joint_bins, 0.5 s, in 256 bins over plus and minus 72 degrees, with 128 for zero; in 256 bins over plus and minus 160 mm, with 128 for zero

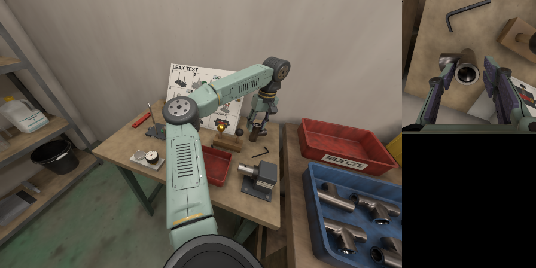R joints -28 103 81 79 78 101 110, 786 -130 87, 0 0 -100, -28 96 0, 50. Torso joints 607. Base. Head 11 41. Camera 238 17 484, 74 15 -66, 20 -98 0

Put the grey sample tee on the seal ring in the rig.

129 128 128 127 128 128 128 7 128 128 128 128 128 128
